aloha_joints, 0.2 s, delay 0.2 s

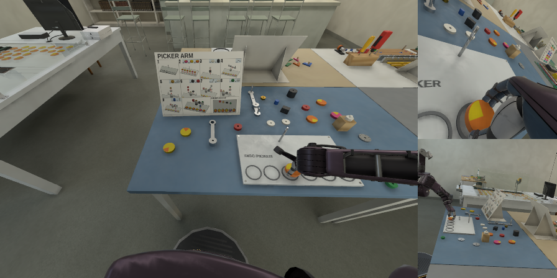R joints 111 56 -136 134 44 -81 126, 418 -249 47, 0 0 -100, 77 -64 0, 45, tips 13 9 105, 20 67 105, 6 67 105, -8 34 48, -18 34 44. Torso joints 637. Base. Camera 126 12 513, 62 12 -78, 19 -98 0
[1.937, 0.985, -2.381, 2.336, 0.776, -1.415, 2.207, 0.55, 0.013, 0.009, 0.105, 0.020, 0.067, 0.105, 0.006, 0.067, 0.105, -0.008, 0.034, 0.048, -0.018, 0.034, 0.044, 0.637, 0.000, 0.000, 0.000]

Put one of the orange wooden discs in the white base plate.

[1.910, 0.983, -2.385, 2.322, 0.751, -1.404, 2.215, 0.37, 0.014, 0.029, 0.102, 0.019, 0.057, 0.104, 0.005, 0.056, 0.102, -0.008, 0.034, 0.048, -0.018, 0.034, 0.044, 0.637, 0.000, 0.000, 0.000]
